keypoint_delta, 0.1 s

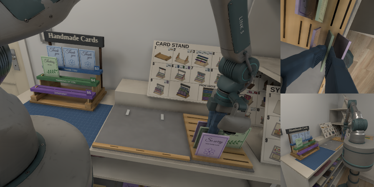R 289 362 454, 1 100 6, -12 6 -99, 4. Base. Camera 478, 4 45 89, 100 -8 0

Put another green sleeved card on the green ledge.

R500495500499499495500499503 B500500500
